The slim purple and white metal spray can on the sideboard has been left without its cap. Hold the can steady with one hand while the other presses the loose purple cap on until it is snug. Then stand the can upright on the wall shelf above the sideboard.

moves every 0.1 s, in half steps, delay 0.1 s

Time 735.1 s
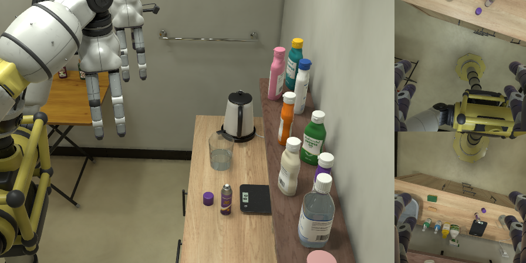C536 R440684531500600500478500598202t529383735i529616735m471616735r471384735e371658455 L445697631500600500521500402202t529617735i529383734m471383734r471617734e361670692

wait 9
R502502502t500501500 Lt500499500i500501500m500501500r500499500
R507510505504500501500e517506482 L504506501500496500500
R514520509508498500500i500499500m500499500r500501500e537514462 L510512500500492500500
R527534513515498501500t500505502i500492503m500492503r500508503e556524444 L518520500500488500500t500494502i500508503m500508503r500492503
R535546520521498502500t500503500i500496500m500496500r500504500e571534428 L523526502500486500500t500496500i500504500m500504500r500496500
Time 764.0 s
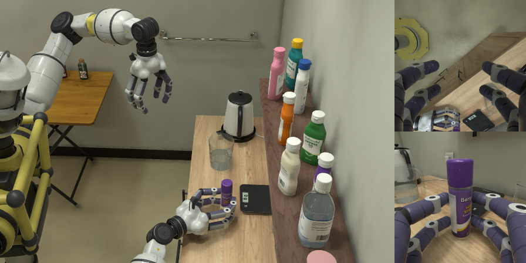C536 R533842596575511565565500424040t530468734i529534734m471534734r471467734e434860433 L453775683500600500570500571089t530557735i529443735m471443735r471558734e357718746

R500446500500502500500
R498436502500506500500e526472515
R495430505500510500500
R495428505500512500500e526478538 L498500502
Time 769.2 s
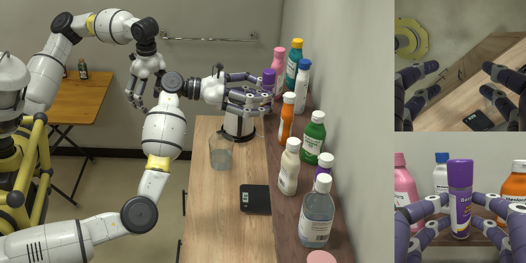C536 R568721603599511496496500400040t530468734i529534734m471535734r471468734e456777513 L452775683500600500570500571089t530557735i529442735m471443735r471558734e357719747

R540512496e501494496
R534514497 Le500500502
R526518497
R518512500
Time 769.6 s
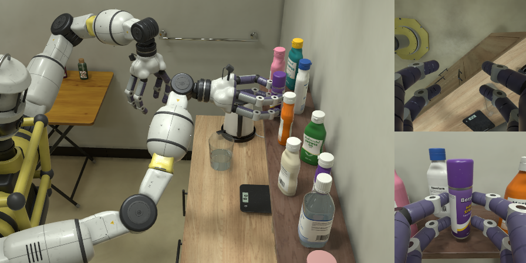C536 R577723603599511495495500400040t530468734i529534734m471535734r471468734e457775513 L453775683500600500570500571089t530557735i529442735m471443735r471558734e357718747

R508522498
R506516501500500500500
R502510500
R498506498
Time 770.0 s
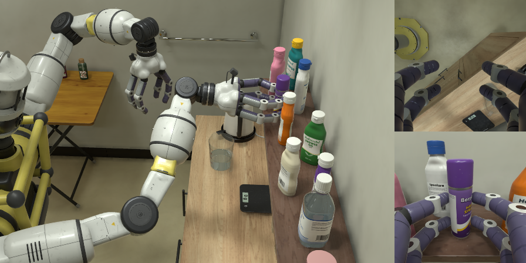C536 R578727602599511495495500400040t530468734i529534734m471535734r471468734e457778513 L453776683500600500570500571089t530557735i529442735m471443735r471558734e357719747

R498506500
R500508502
hold
R500506500
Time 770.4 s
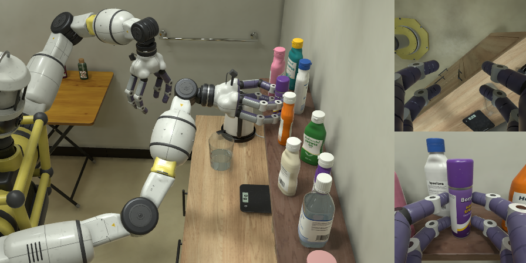C536 R578727602599511495495500400040t530468734i529534734m471535734r471468734e457779512 L452776683500600500570500571089t530557735i529442735m471443735r471558734e357719747

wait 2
R502502500
Rt500513496i500480494m500480494r500519494
R500500500t500505498i500493498m500493498r500507498
Rt500499500i500501500m500501500r500499500
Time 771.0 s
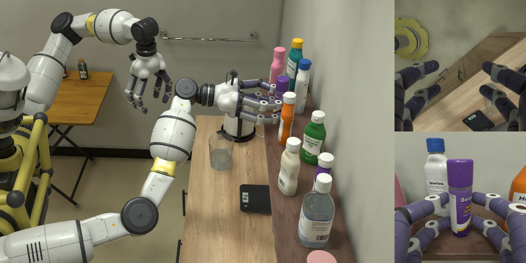C536 R578727602599511495495500400042t530467734i529535734m471536734r471466734e457778512 L452776683500600500570500571089t530557735i529442735m471443735r471558734e357719747

Rt500497500i500503500m500503500r500497500
Rt500495500i500505500m500505500r500496500
Rt500485500i500514500m500514500r500486500
Ri500512500m500512500
Rt500491500i500508500m500507500r500491500
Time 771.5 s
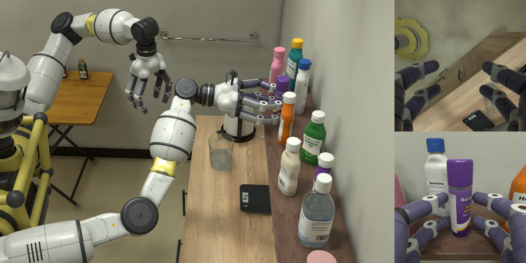C536 R578727602599511495495500400067t530454734i529546734m471547734r471455734e457778512 L453776683500600500570500571089t530557735i529442735m471443735r471558734e357719747

Ri500501500
Rt500501500
hold
R492500502
R482500502
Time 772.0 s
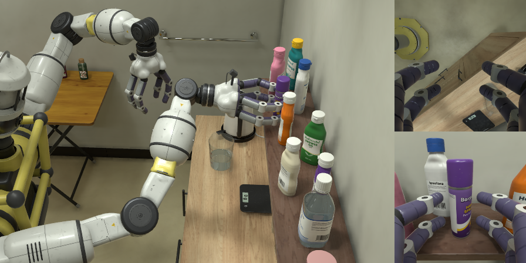C536 R578727602599511495495500400070t530452734i529548734m471548734r471452734e457779512 L453776683500600500570500571089t530557735i529442735m471443735r471558734e357719747

R470498502
R462498502
R452496504
R444496503
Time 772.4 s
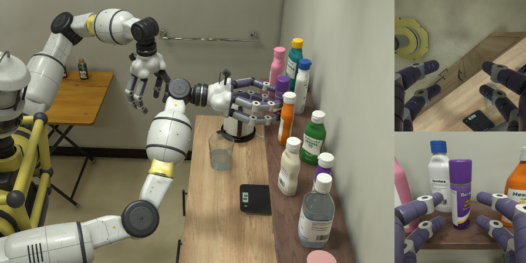C536 R569727603599510496496500400070t530452734i529548734m471548734r471452734e457782511 L453776683500600500570500571089t530557735i529442735m471443735r471558734e357719747

R440494504e499504504
R440494504t500497500i500503500m500502500r500497500 Le500498500
R441494502
R439490500500500502500t500494500i500506500m500505500r500494500
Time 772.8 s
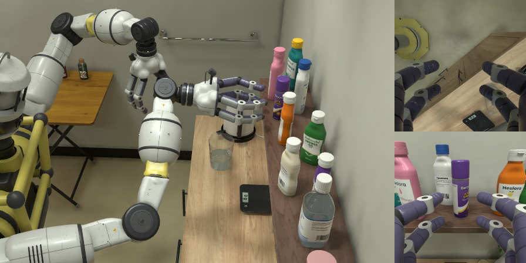C536 R555725603599510496496500400074t530450734i529550734m471550734r471450734e458783510 L453775683500600500570500571089t530557735i529442735m471443735r471558734e357718747

R439498500500498502500t500496500i500504500
R441496502500498502500t500494500i500506500m500506500r500494500
R443492501500498502500e498498502
R439488500t500494500i500506500m500506500r500494500 Le500500500
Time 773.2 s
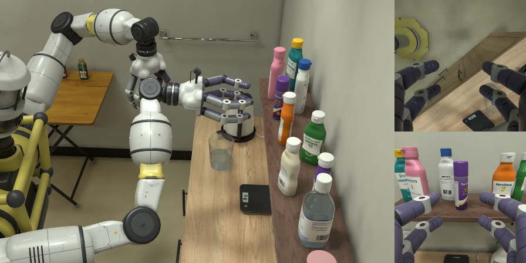C536 R544724604599510500500500400085t530444734i529555734m471555734r471445734e458787510 L453776683500600500570500571089t530557735i529442735m471443735r471558734e357718747

R438490498498500502500e499494504
R443496501498498502500t500495500i500506500m500506500r500495500
R449490500i500504500m500504500
R454488497500500502500t500497500i500504500m500504500r500496500
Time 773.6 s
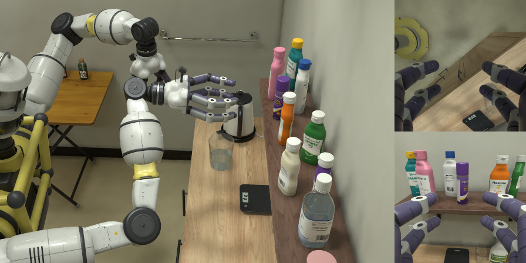C536 R531722603599510502502500400096t530439734i529561734m471561734r471440734e458787510 L453776683500600499570500571089t530557735i529442735m471443735r471558734e357719747

R467494499500500502500e499490504
R480498502
R490498502
hold
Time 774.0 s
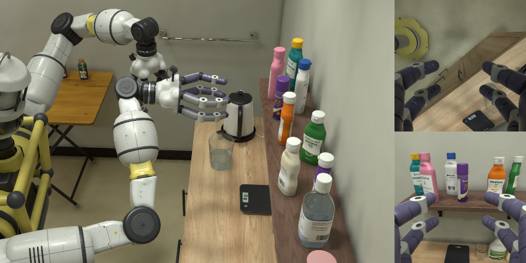C536 R526721603599510503503500400100t530437734i529563734m471563734r471437734e458786510 L453776683500600500570500571089t530557735i529442735m471443735r471558734e357719746

hold
R500502500
hold
R498500500500498500500
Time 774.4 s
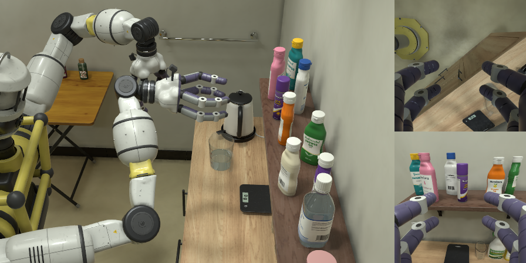C536 R526721603599511502502500400100t530437734i529563734m471563734r471437734e458786511 L452776683500600500570500571089t530557735i529442735m471443735r471558734e357719746

hold
R502500500
hold
hold
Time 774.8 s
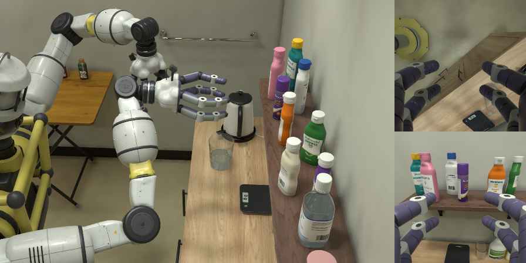C536 R526721603599511503503500400100t530437734i529563734m471563734r471437734e458786510 L453776683500600500570500571089t530557735i529442735m471443735r471558734e357719746

hold
hold
hold
hold
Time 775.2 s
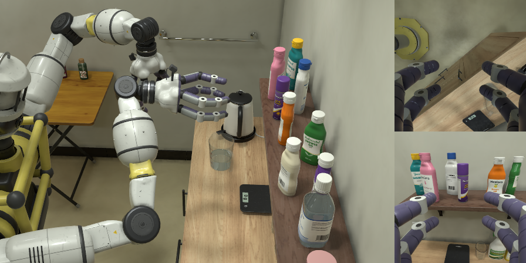C536 R526721603599511503503500400100t530437734i529563734m471563734r471437734e458786510 L453776683500600500570500571089t530557735i529442735m471443735r471558734e357719746

hold
hold
hold
hold
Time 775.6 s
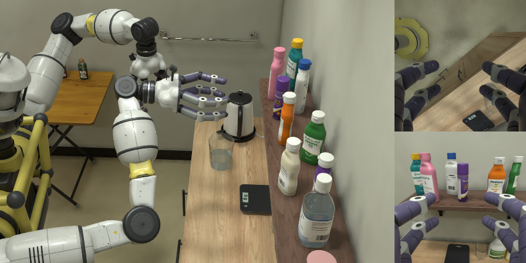C536 R526721603599511503503500400100t530437734i529563734m471563734r471437734e458786510 L453776683500600500570500571089t530557735i529442735m471443735r471558734e357719746

done
